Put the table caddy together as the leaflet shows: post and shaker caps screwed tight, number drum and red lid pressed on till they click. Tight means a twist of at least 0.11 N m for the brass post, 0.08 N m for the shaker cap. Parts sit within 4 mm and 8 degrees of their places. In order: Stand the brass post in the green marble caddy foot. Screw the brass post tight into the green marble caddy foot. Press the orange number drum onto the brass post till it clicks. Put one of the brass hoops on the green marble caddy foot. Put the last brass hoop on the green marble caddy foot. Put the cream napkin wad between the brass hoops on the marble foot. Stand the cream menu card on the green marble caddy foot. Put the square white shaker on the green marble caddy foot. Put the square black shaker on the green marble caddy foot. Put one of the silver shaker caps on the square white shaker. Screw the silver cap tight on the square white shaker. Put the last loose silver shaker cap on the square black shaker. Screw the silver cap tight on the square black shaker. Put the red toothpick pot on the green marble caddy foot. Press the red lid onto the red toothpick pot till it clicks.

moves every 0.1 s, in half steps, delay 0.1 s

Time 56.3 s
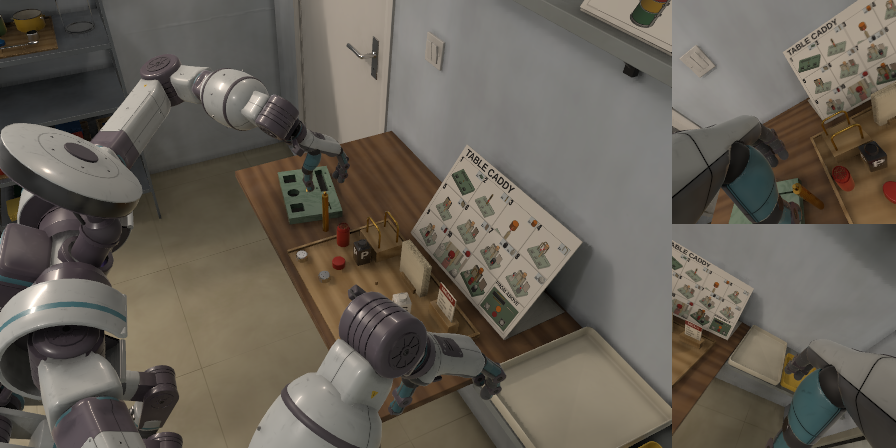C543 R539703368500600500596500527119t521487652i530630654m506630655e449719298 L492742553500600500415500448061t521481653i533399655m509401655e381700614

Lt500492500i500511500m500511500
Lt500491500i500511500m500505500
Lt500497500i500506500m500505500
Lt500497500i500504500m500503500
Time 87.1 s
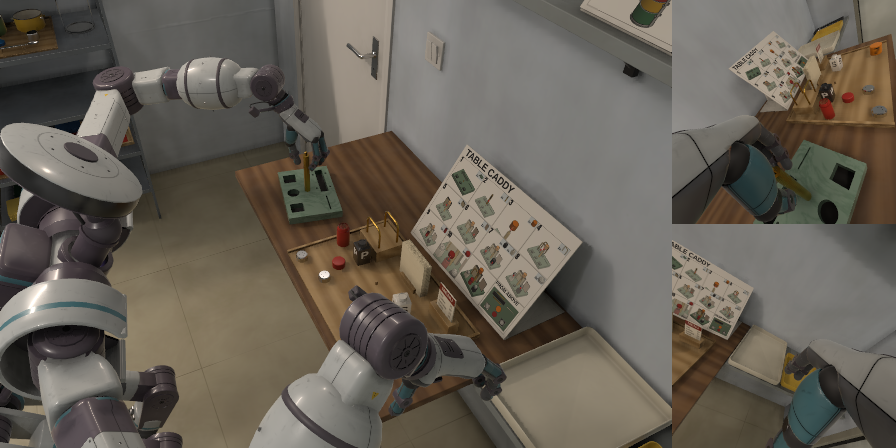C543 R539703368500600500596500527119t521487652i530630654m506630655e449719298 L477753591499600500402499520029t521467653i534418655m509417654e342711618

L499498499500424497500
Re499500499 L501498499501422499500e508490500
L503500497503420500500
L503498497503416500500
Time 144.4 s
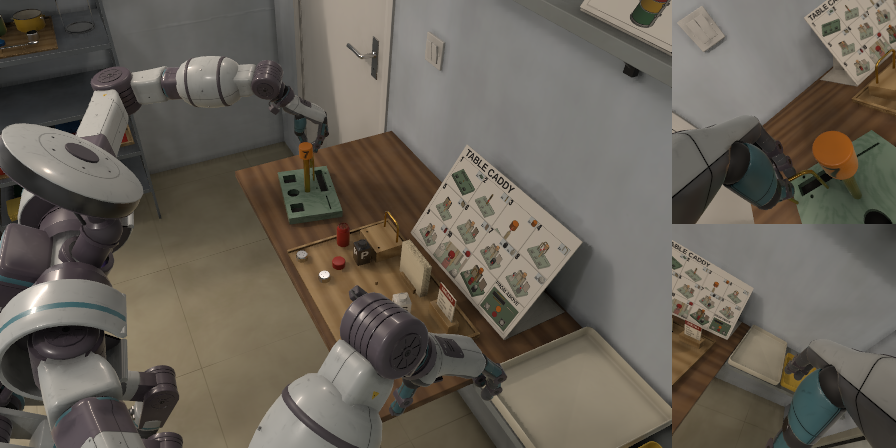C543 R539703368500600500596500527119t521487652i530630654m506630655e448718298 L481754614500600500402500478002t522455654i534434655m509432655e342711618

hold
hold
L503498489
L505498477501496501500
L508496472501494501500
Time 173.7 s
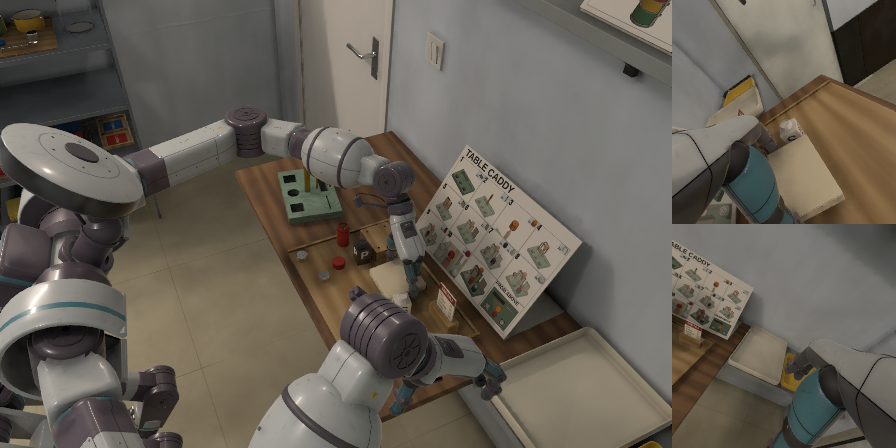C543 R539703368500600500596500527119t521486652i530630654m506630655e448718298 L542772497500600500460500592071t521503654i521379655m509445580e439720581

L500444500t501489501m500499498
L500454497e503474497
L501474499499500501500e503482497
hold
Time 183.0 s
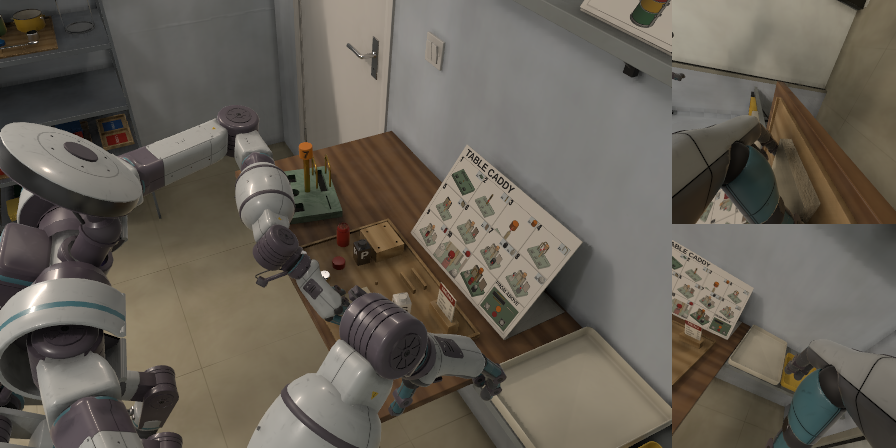C543 R539704368500600500596500527119t521486652i530630654m506630655e448717297 L509779472564571530458500591071t522504653i522381655m509445581e431725589

L499450501e501460499
L500442500e500458503
L499448499e501464499
L500464497e503474497
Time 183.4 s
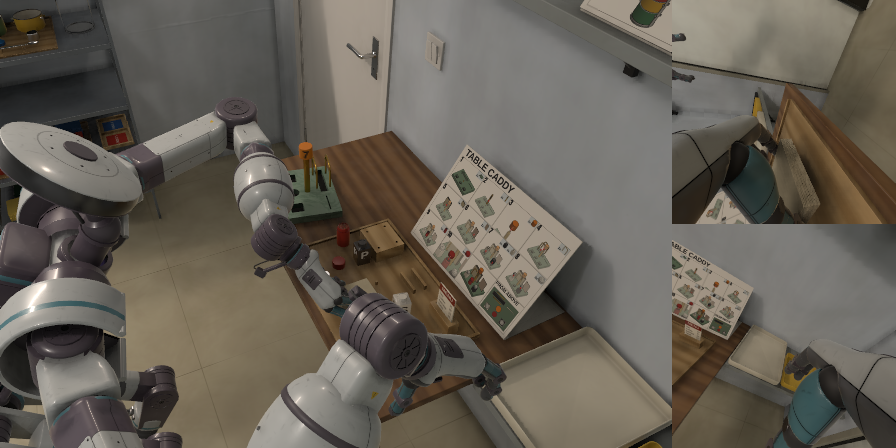C543 R539704368500600500596500527119t521486652i530630654m506630655e448717297 L508769472564571530458500591071t522504653i522381655m509445579e431717589

L501482499
hold
hold
hold
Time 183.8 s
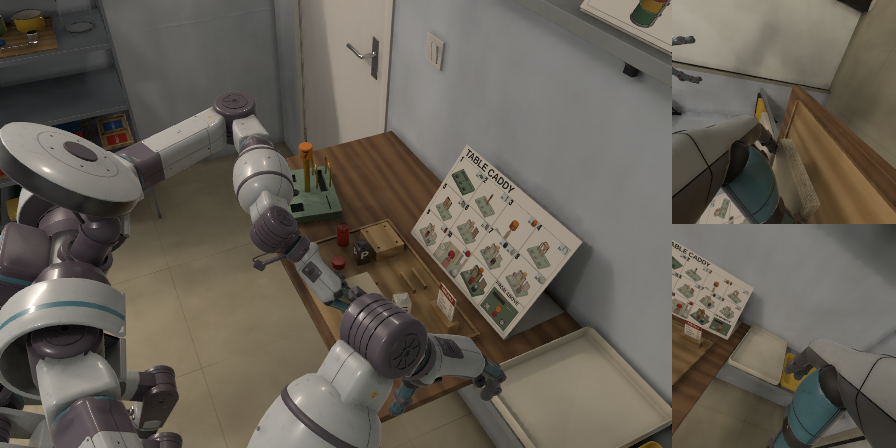C543 R539704368500600500596500527119t521486652i530630654m506630655e448717297 L508766472564571530458500591071t522504653i522381655m509445579e431715589

L501490501494500511500
L504480501489500523500
L506476503486498531500
L507480504486500534500
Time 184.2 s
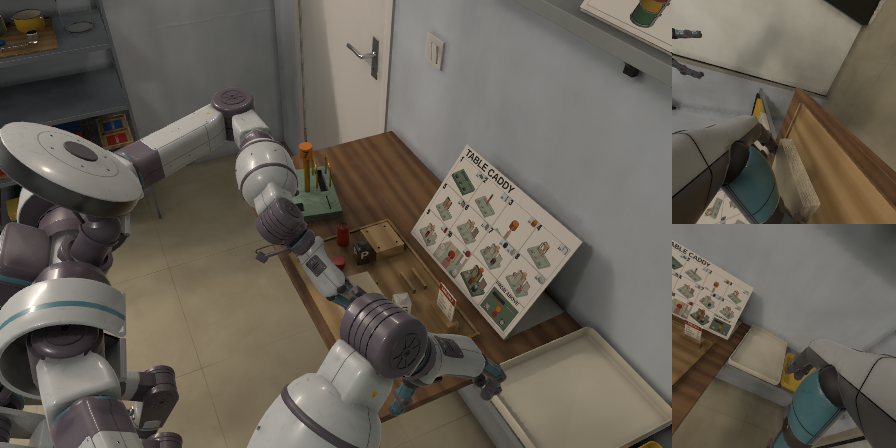C543 R539703368500600500596500527119t521486652i530630654m506630655e448717297 L508763472553581525457500590071t522504653i522381655m509445579e430711589

L507480507483500534500e494468500
L507482507483500534500e494476503
L506484508483500534500e499484499
L506486508483500534500
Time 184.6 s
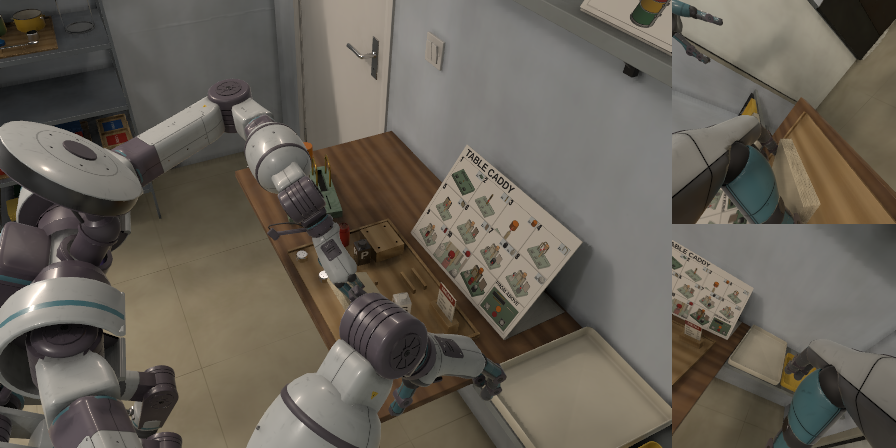C543 R539704368500600500596500527119t521486652i530630654m506630655e448717297 L509760473531594515458499591071t522504653i522381655m509445579e429705590

L507486507483498534500
L509490506485498536500
L510490510486500534500
L513490513485500533500
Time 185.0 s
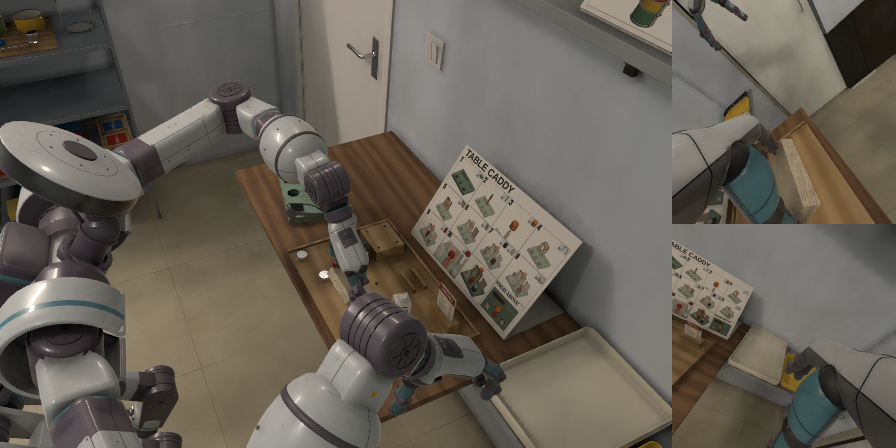C543 R539704368500600500596500527119t521486652i530630654m506630655e448717297 L509757474506600504457499590071t521504653i522381655m509445579e431707588

L510494513485500533500e511516491
L509496514483500534500
L509496514483500534500t502488502i500513502m500499500
L509500514486500534500
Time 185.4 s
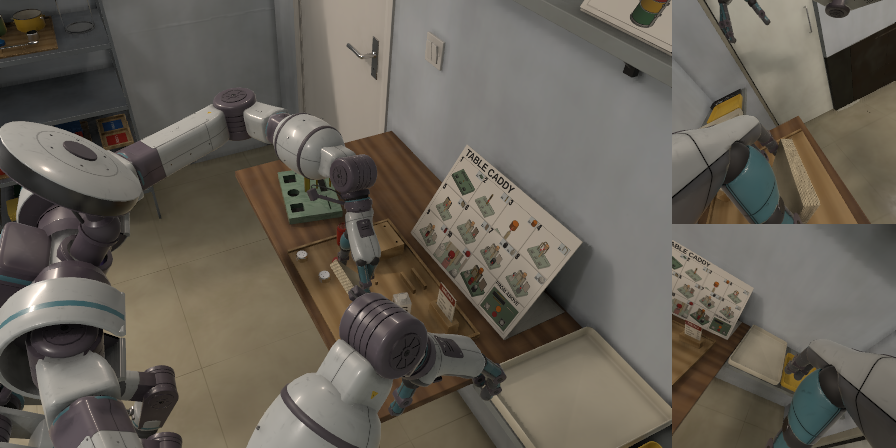C543 R539703368500600500596500527119t521486652i530630654m506630655e448717297 L510756476485599493458499591071t521504653i522381655m509445579e433711587

L511504514486500534500
L510508513486500534500
L509514508485500533500t499487501e518528481
L507516507485498533500
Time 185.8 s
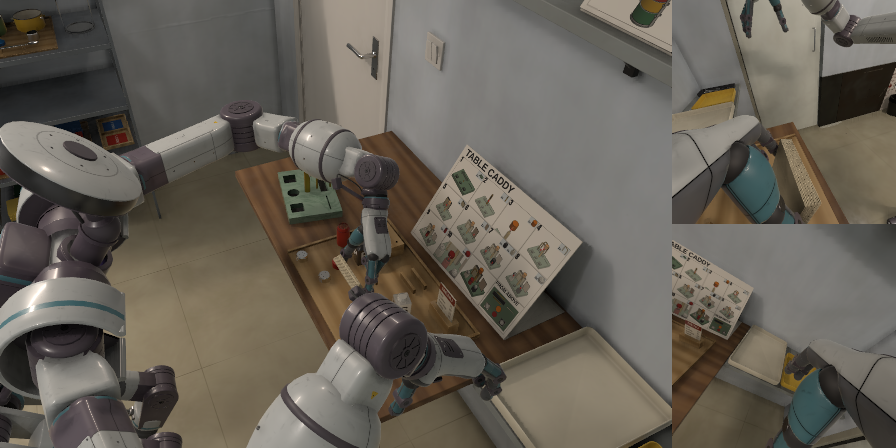C543 R539704368500600500596500527119t521486652i530630654m506630655e448717297 L511757479458589482458499591072t523505653i521381655m509444579e438719583

L506516506486498534500
L506518506486500534500
L506522506485500533500
L504524504488500530500e515532479
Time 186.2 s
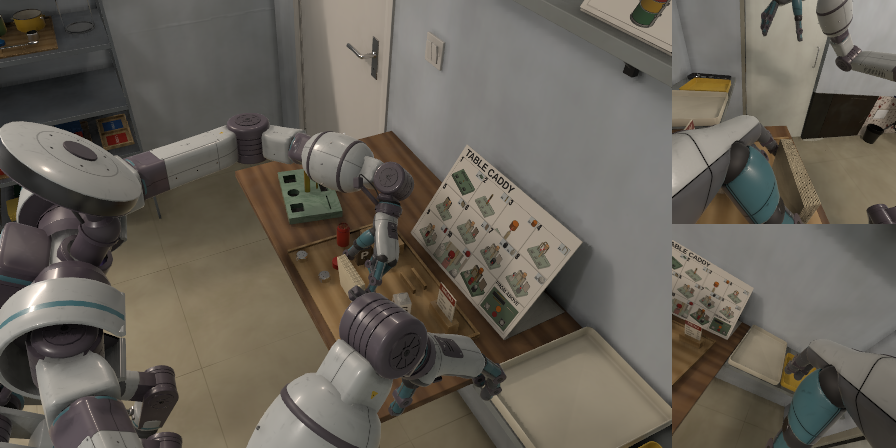C543 R539704368500600500596500527119t521486652i530630654m506630655e448717297 L511760480438573472458499591071t522504653i521381655m509444579e441728578

L501514504493500518500
hold
L499500499
hold
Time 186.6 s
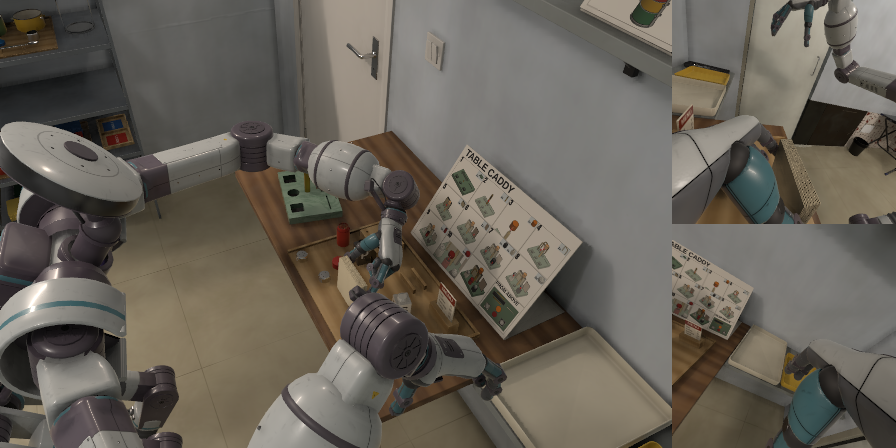C543 R539703368500600500596500527119t521486652i530630654m506630655e448717297 L511762480432567470458498591071t522504653i521381655m509444579e442730576

hold
L500500500
L500502500
L500506500497500503500
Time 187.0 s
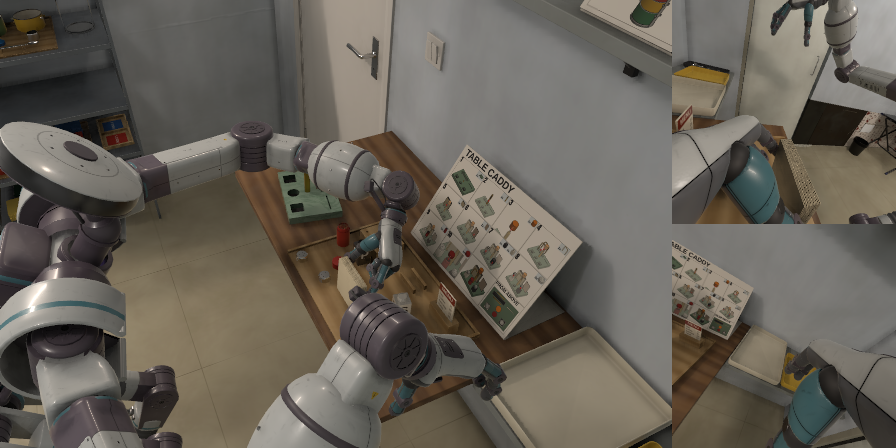C543 R539704368500600500596500527119t521486652i530630654m506630655e448717297 L511762480432567470458498591071t522504653i521381655m509444579e442730576

L501510499
L501512499
L501512499
L500512500
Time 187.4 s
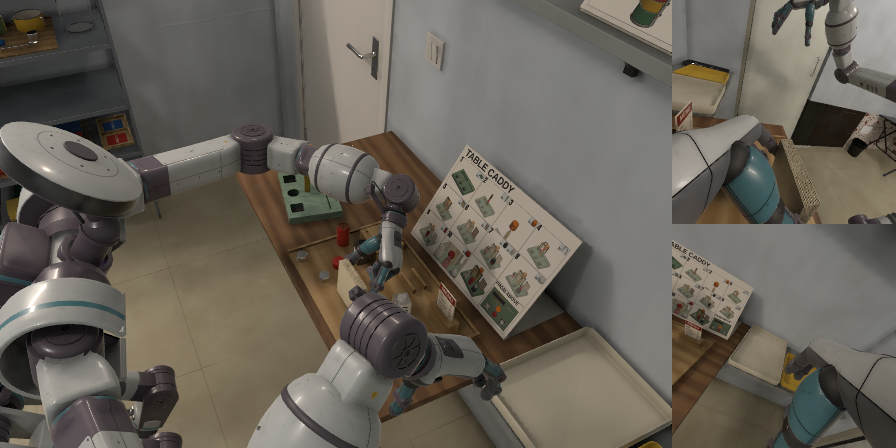C543 R539704368500600500596500527119t521486652i530630654m506630655e448717297 L512764480431566469458499591071t522504653i521381655m509444579e442732576

L501510501
L501510501
L500512500
L500514500
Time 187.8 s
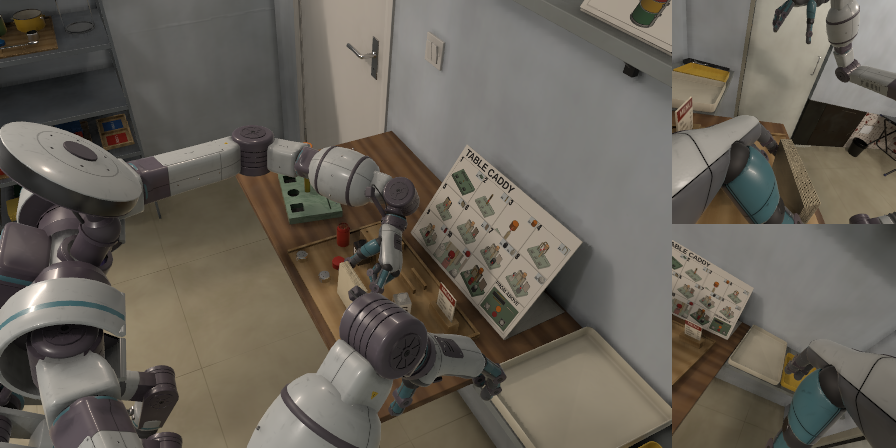C543 R539704368500600500596500527119t521486652i530630654m506630655e448717297 L512767480431566469458499591071t522504653i521381655m509444579e442733576

L500512500
L500510500
L500500500
hold
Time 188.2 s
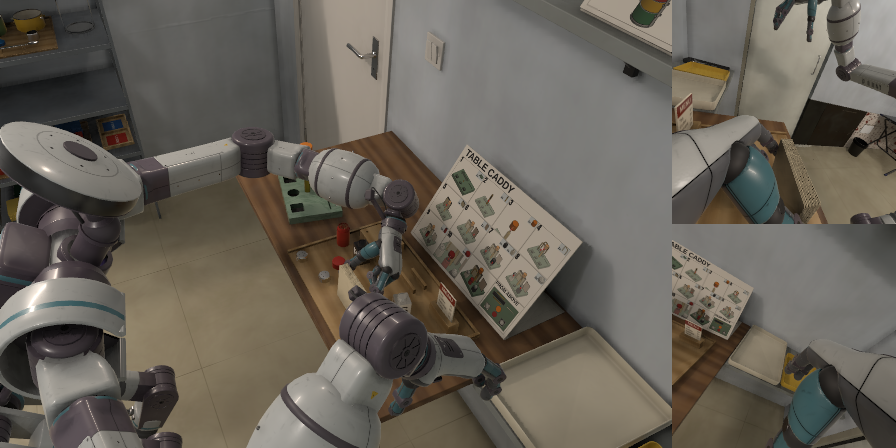C543 R539703368500600500596500527119t521486652i530630654m506630655e448717297 L512768480432566469458499591072t522505653i522381655m509444579e442734575

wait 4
Lt500488502i501511501
L500498500t500494501i500505501
Lt500499500i500499500
L500496500t500501500
hold
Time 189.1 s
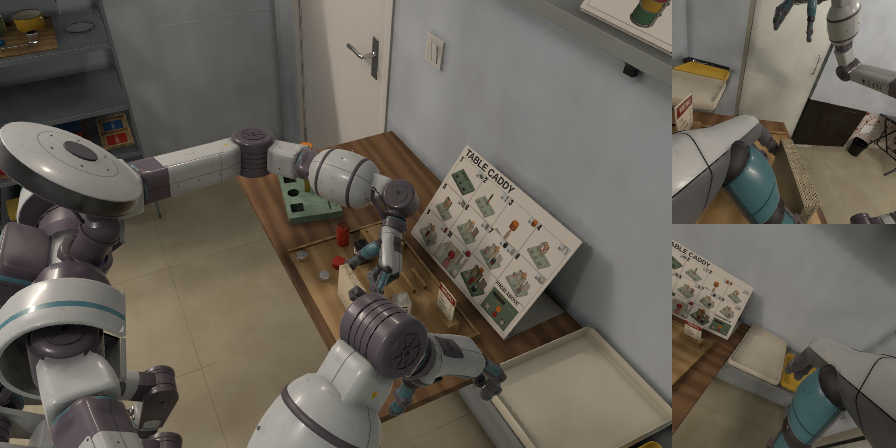C543 R539704368500600500596500527119t521486652i530630654m506630655e448717297 L512768480431566469458499591073t522505653i521380654m509444579e442734575

L499498501t500501500i500500501
Lt500501500i500499500
Lt500504500i500496499m500500501
Lt500507499i500493498m500501507
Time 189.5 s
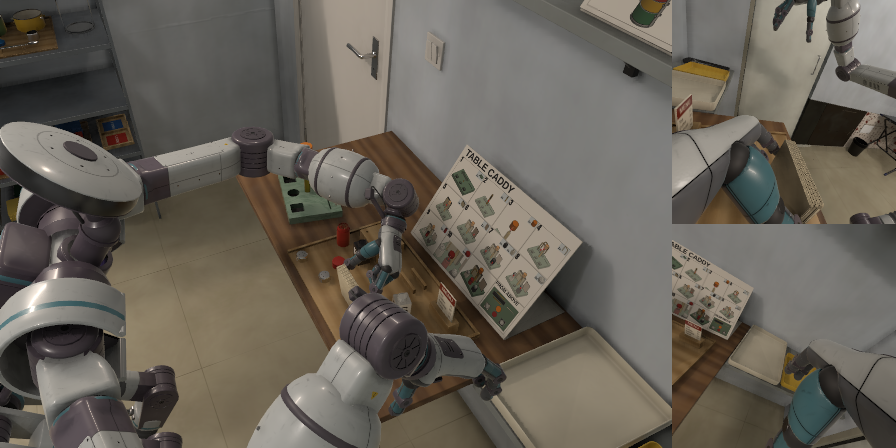C543 R539704368500600500596500527119t521486652i530630654m506630655e448717297 L512767480431566469458499591076t521507653i521379655m509444579e442734576

L503498500t500506499i500493498m500500507
L504494501m500500507
L510484504m500500507
L513476507m500501506
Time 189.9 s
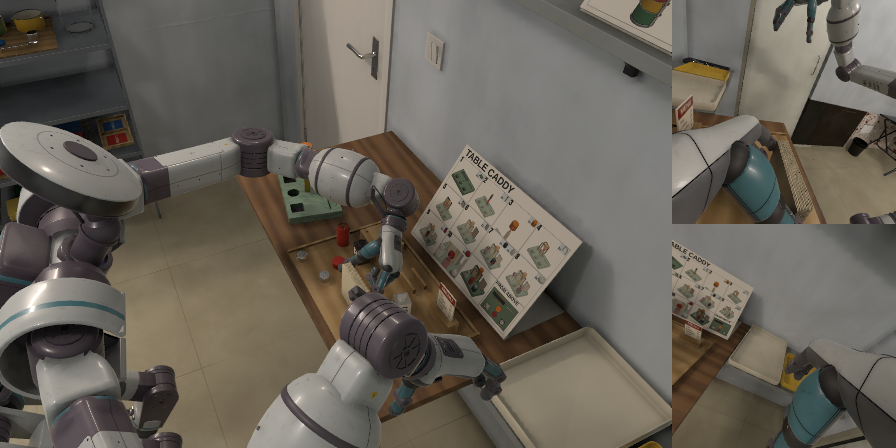C543 R539704368500600500596500527119t521486652i530630654m506630655e448717297 L512766480431566469458499591086t521514652i521371653m509445587e443733575

L520468508m500501504
L524462510t500499500
L527456512m500500501e517472486
L527456512e514472486
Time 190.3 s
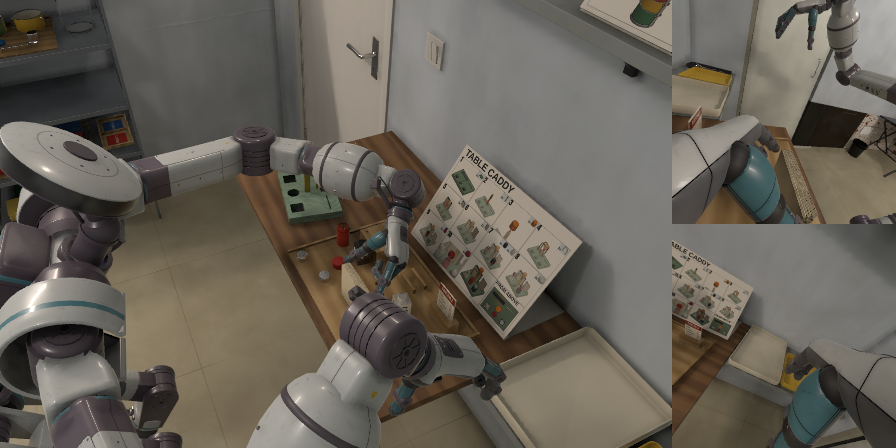C543 R539704368500600500596500527119t521486652i530630654m506630655e448717297 L517759482432566469458499591085t521514652i521371653m509446592e445729573

L524460510e515476484
L520470505e515480484
L511484503
hold
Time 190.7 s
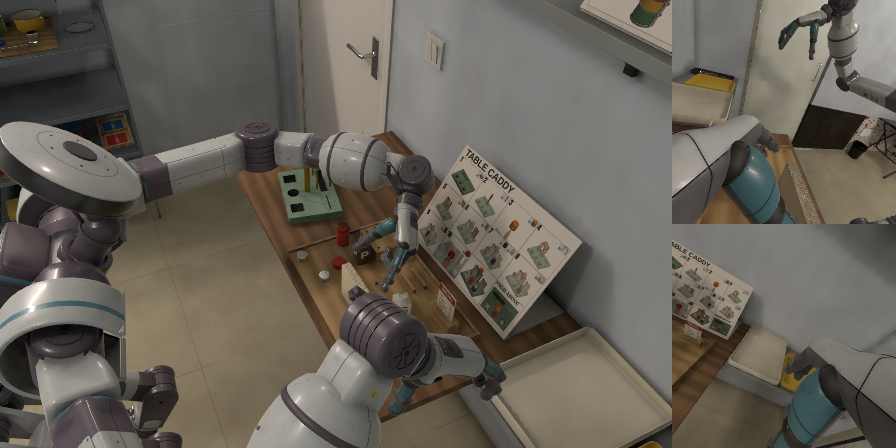C543 R539704368500600500596500527119t521486652i530630654m506630655e448717297 L522751484431566469458499591085t521513652i521371653m509446593e448725570

hold
L500500500
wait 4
Li502499500m499500505
Li506499501m498495525
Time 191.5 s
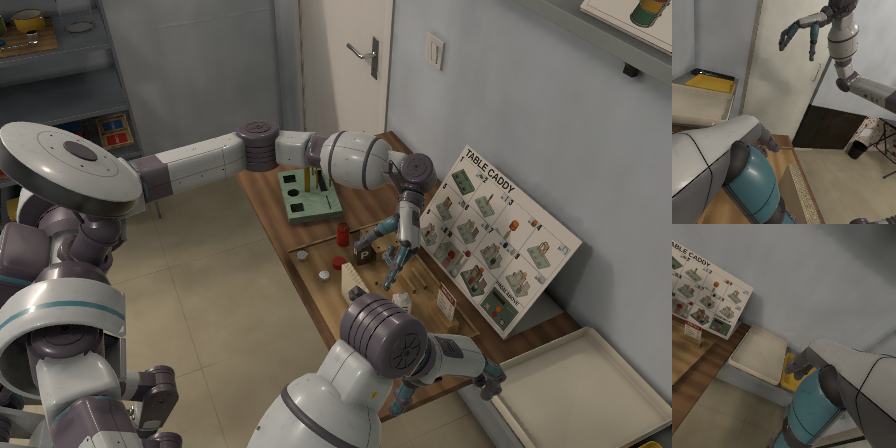C543 R539704368500600500596500527119t521486652i530630654m506630655e448717297 L522751484431566469458499591085t521513652i521371653m509446593e448725570

Li508499501m498469551
Li508500501m501441552
Li507501501m502432532
Lm502461509
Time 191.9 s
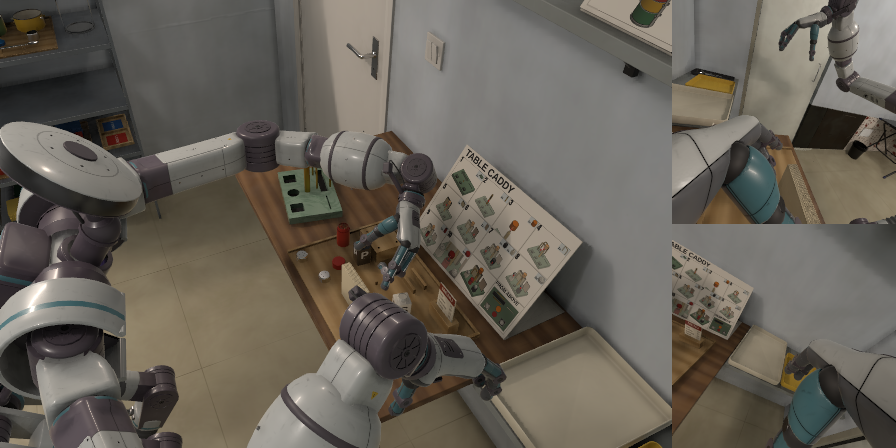C543 R539704368500600500596500527119t521486652i530630654m506630655e448717297 L522751484431566469458499591107t521513652i531370654m508403651e448725570

Li502500500m501479500
hold
hold
hold
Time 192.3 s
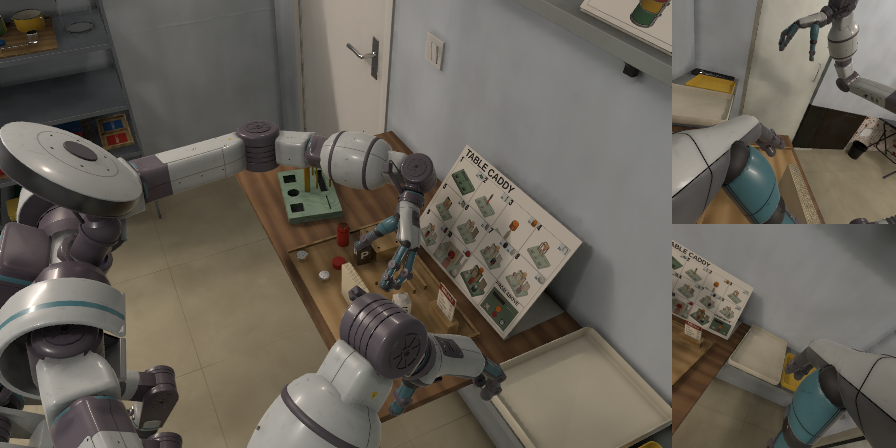C543 R539704368500600500596500527119t521486652i530630654m506630655e448717297 L522751484431566469458499591119t521514652i534370654m509371654e448725570

hold
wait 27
L497486500503490494500t500493502i500504501m500502500
L496474501506478489500t500489502i500507501m500505500
L492470503508470486500t500487501i500509500m500508500
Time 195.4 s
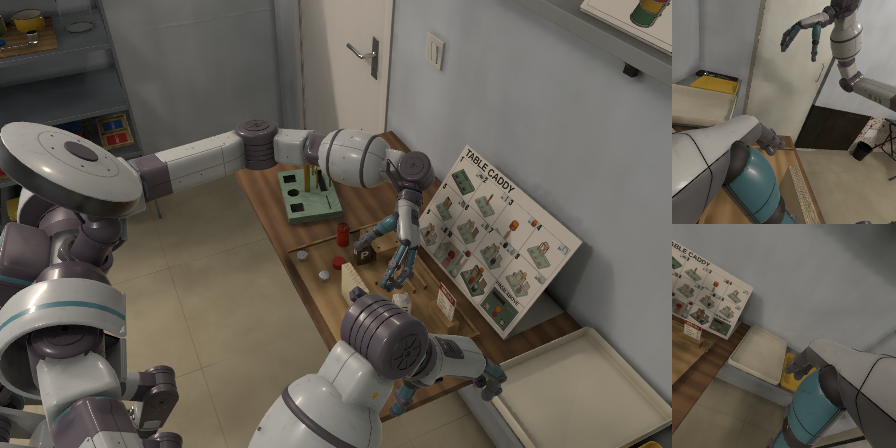C543 R540704368500600500596500527119t521486652i530630654m506630655e448717297 L522749484436569466451498587114t521508653i534375655m509372654e445723574

L490476502508466486500t500488500i500509500m500510500
L492478500510466484500t500490500i500510500m500511501e445468559
L492482500510466484500t500490500i500510500m500511500e448462553
L489482500511466486500t500489500i500511500m500511500e445458550
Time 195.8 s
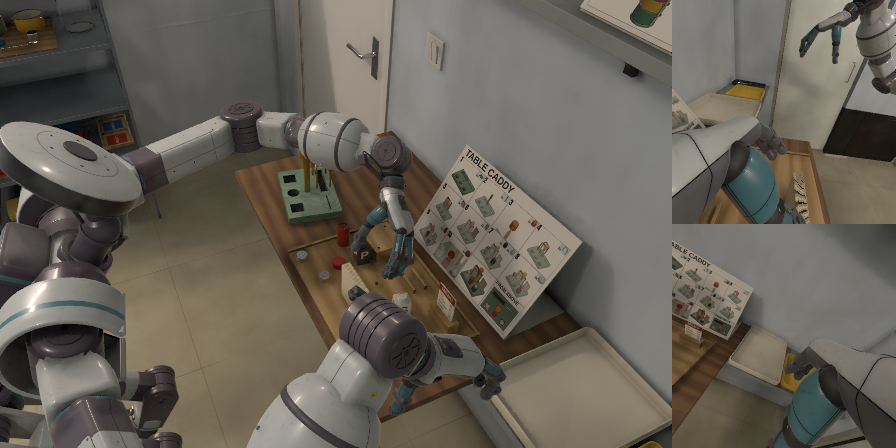C543 R539704368500600500596500527119t521486652i530630654m506630655e448717297 L521745484451577459434498575090t522495653i533386655m509384655e437719583

L486482500513466487500t500489500i500510500m500511500
L484482499513466487500t500490500i500510500m500511500
L486486497514466489500t500491500i500511500m500511500
L486488497515466490500t500492500i500511500m500510500
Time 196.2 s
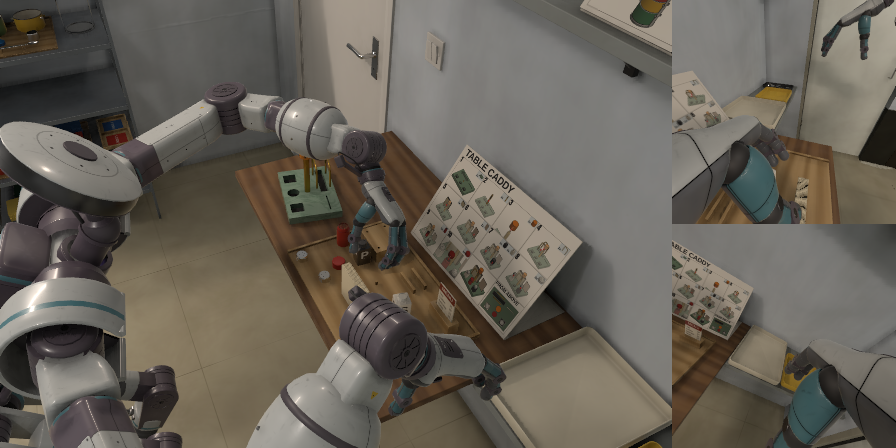C543 R539703368500600500596500527119t521486652i530630654m506630655e448717297 L518742483471586457415499553060t521480653i533401655m509400654e425706594

Re499500499 L483490495515468490500t500492500i500510500m500510500e465434516
L480492495515468490500t500498500i500505500m500505500
L479494493517468491500t500498500i500503500m500505500
L480498492517466494500m500501500
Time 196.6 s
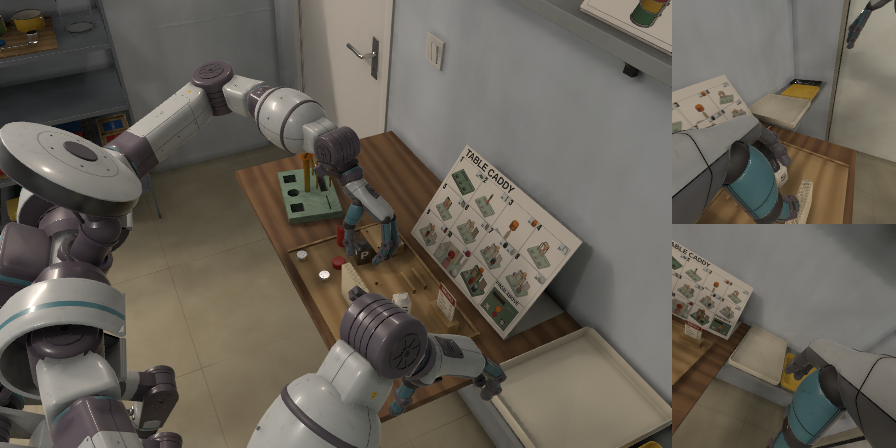C543 R539703368500600500596500527119t521486652i530630654m506630655e448717297 L515740483487592462405500531045t522475653i533410655m509409655e418693596

L482500490518466496500t500495499i500503499m500503499
L483502492520468497500t500499500i500501500m500501500
L486502492520468497500e512446473
L486504492520466500500t500501500i500499500e521446464
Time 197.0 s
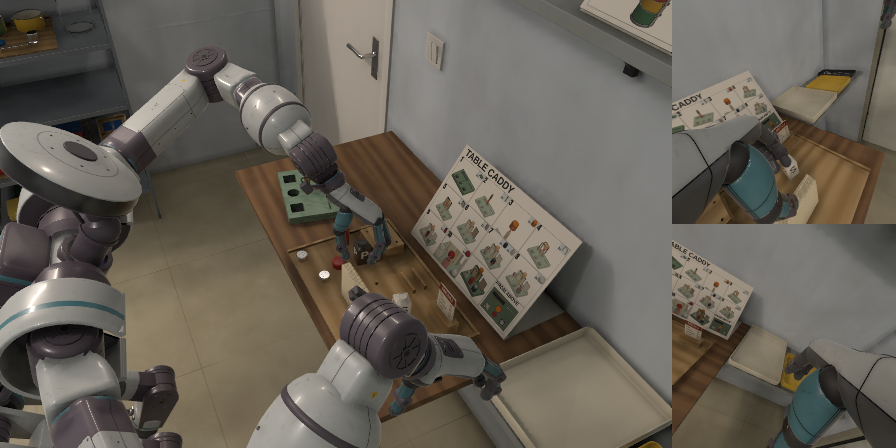C543 R539704368500600500596500527119t521486652i530630654m506630655e448717297 L512741481498596472400500506041t521473653i533412655m509411654e419682592

L486506492520466500500i500499500e528454460
L489512492520466503500e535456453
L490514490520468503500e540460447
L491514492521468504500e549488453
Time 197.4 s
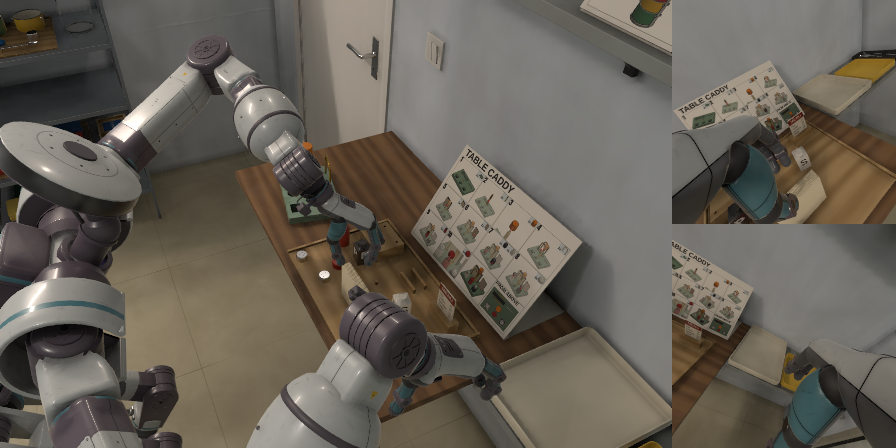C543 R539703368500600500596500527119t521486652i530630654m506630655e448717297 L510742480503599483401500484041t521473653i533411654m509411654e423674586

L493516493520466505500e553500451
L497524494518468507500
L499526496516474507500
L500516497511484506500
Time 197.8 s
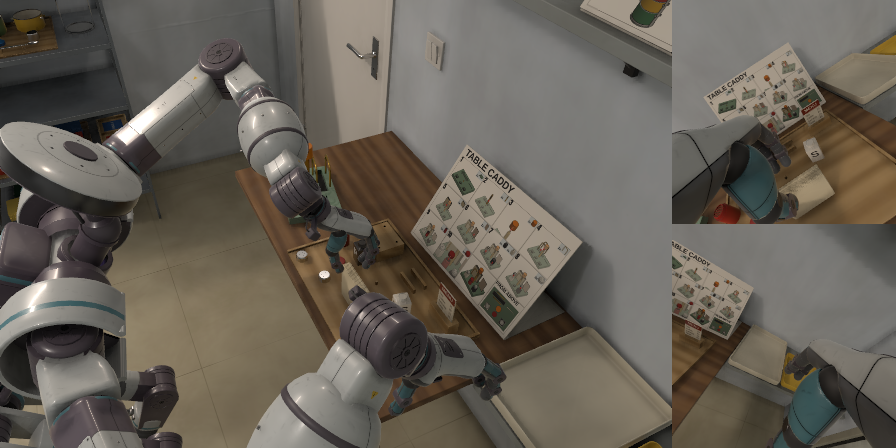C543 R539704368500600500596500527119t521486652i530630654m506630655e448717297 L509747480502600497408500462042t521473653i533411654m509411654e433672576

L499508499506494503500
hold
hold
L506512506
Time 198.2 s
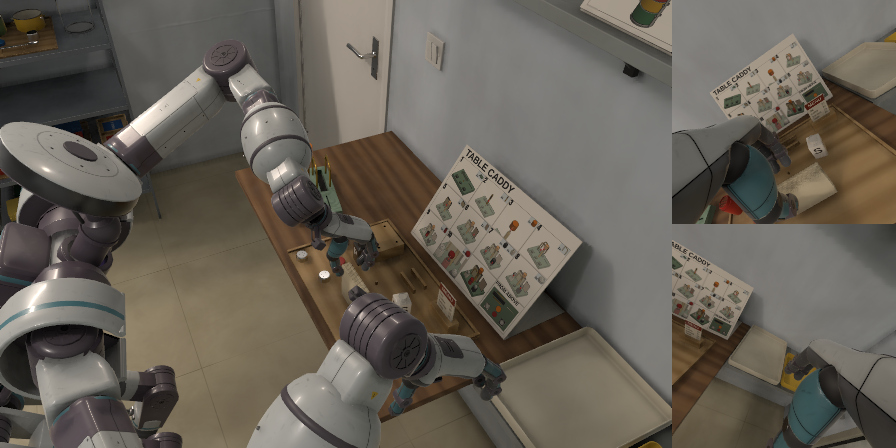C543 R539703368500600500596500527119t521486652i530630654m506630655e448717297 L508748480501600500410500457042t521473653i533411654m509411654e436671572

L509524511
L507534510
L504534507
L500530503e504510501
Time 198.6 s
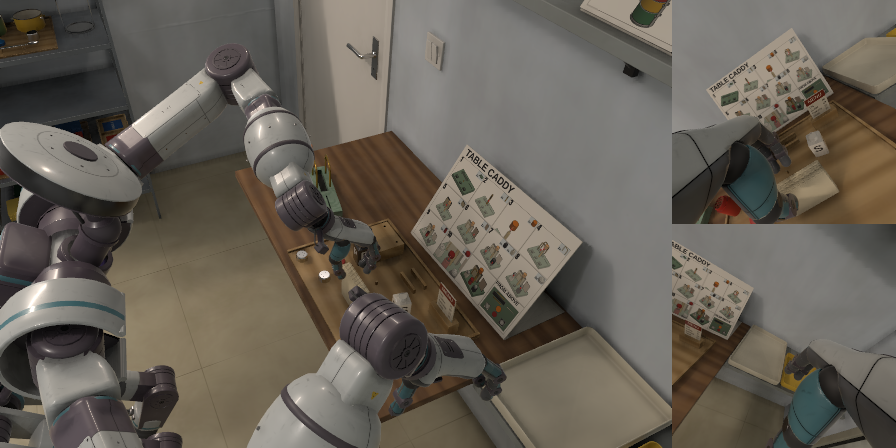C543 R539704368500600500596500527119t521486652i530630654m506630655e448717297 L510754482500600500410500457042t521473653i533411654m509411654e437675573

L499522501
hold
L500504500
hold
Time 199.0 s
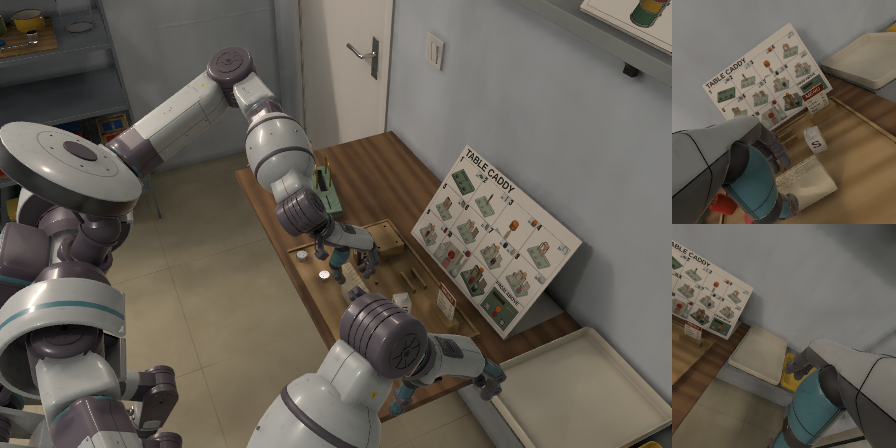C543 R539704368500600500596500527119t521486652i530630654m506630655e448717297 L510757482500600500410500457042t521473653i533411654m509411654e438676573

hold
Lt500499500i500501500m500502500
Lt500496500i500504500m500505500
Lm500505500
Lt500496500i500505500m500505500
Lt500497500i500504500m500505500
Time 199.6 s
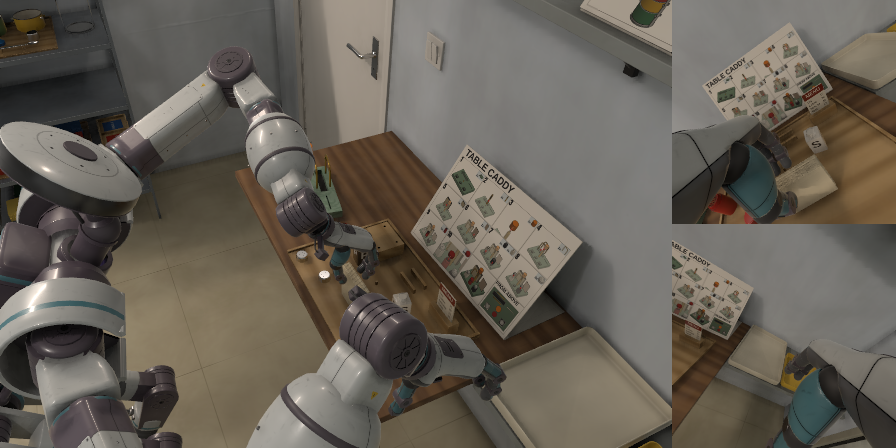C543 R539704368500600500596500527119t521486652i530630654m506630655e448717297 L510757482500600500410500457033t522469653i533416654m509416654e438676573

Lt500497500i500505500m500505500
Lt500496500i500505500m500505500
Li500505500m500505500
Lt500496500i500505500m500505500
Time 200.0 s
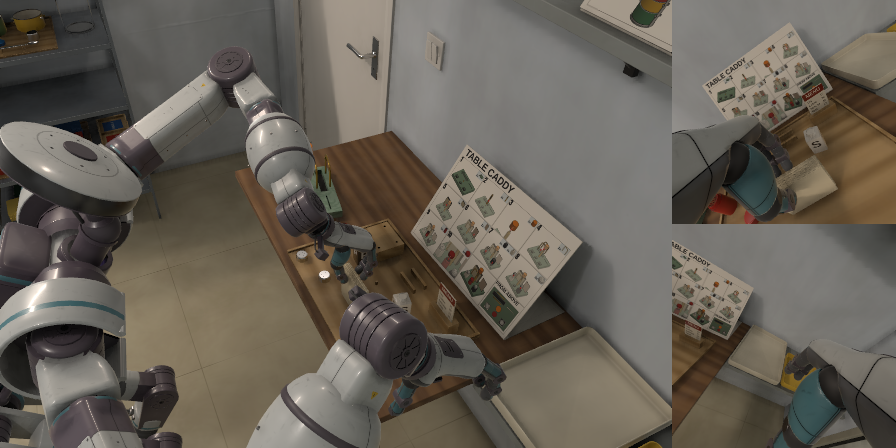C543 R539704368500600500596500527119t521486652i530630654m506630655e448717297 L510757482500600500410500457023t522465653i533422655m509423655e438676573

Lt500496500i500505500m500505500
Lt500501500i500505500m500500499
Lt500498499i500501499m500502499
Lt500493498i500501499m500503498
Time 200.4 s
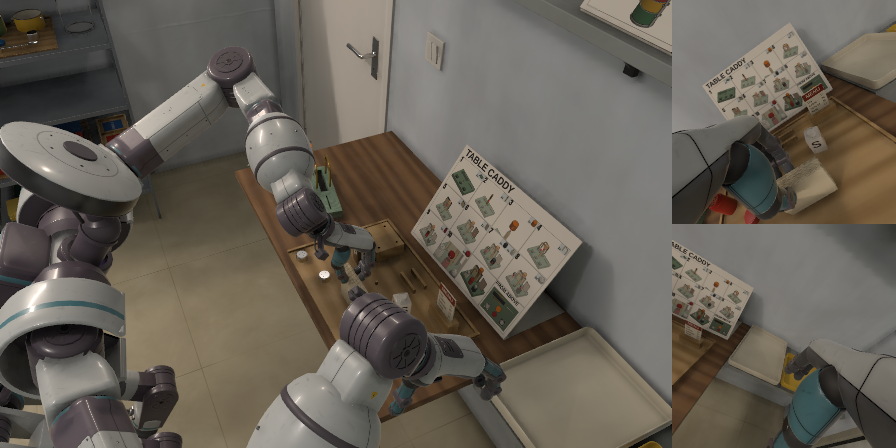C543 R539703368500600500596500527119t521486652i530630654m506630655e448717297 L510757482500600500410500457020t522466654i534426655m509425654e438676573

Lt501488498i499502499m500505499
Lt501488497i499504499m500505498
L500496500i499505499
L500480500t500490498m499506498
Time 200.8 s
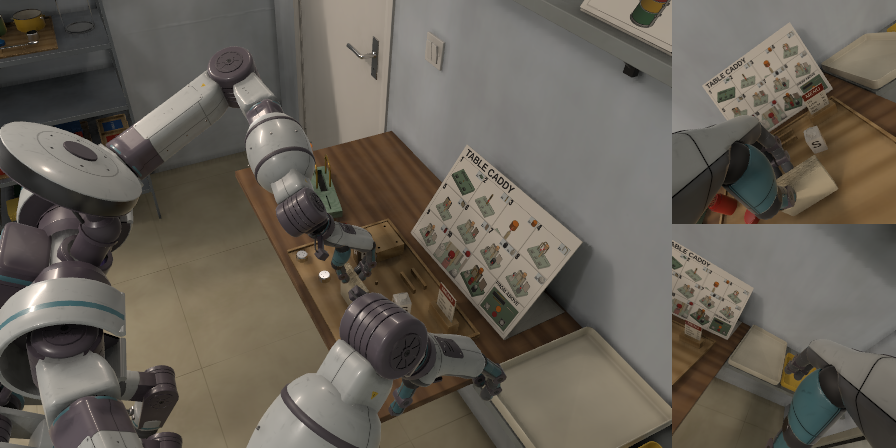C543 R539704368500600500596500527119t521486652i530630654m506630655e448717297 L510757482500600500410500457018t522463653i533424655m509425654e438676573

L500458500
L496440510e477470509
L495430526500502500500e463466520
L491428552e450494549
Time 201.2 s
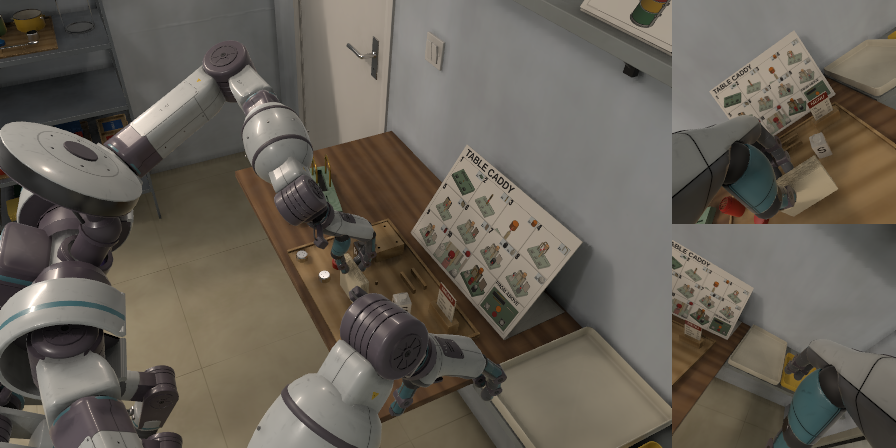C543 R539704368500600500596500527119t521486652i530630654m506630655e448717297 L509746484501600500409501458018t522463653i533425655m509425655e433671575

L485432578499504501500e437520570
L483442595499504501500
L484448596500504500500
L484456594500506500500e431538564
